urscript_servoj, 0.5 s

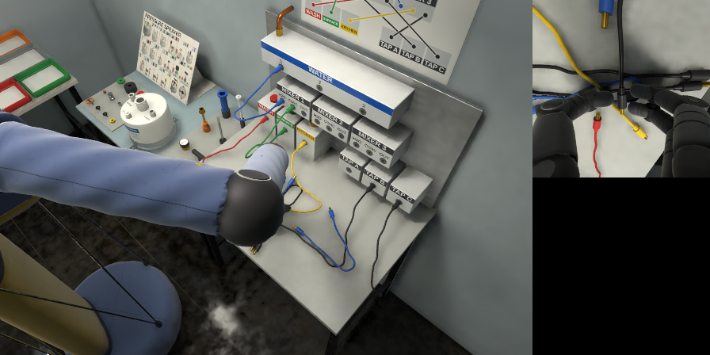R joints 80 55 -123 99 -46 -9 -62, 647 -404 817, 2 9 -100, -97 -22 -4, 22, tips 0 -23 159, 15 22 160, -15 21 160. Torso joints 925. Base. Camera 254 -969 1961, 35 49 -80, 76 -64 -6
servoj([1.4036, 0.9514, -2.1491, 1.7296, -0.7948, -0.1527, -1.0765])
rq_move(219)
set_thumb([0.000, -0.023, 0.159])
set_index([0.015, 0.022, 0.160])
set_middle([-0.015, 0.021, 0.160])
set_torso([0.925])
set_base([0.000, 0.000, 0.0000])

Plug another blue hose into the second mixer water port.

servoj([1.3963, 0.9497, -2.1476, 1.7222, -0.7893, -0.1531, -1.0815])
rq_move(218)
set_thumb([0.000, -0.024, 0.159])
set_base([0.000, 0.000, -0.0002])
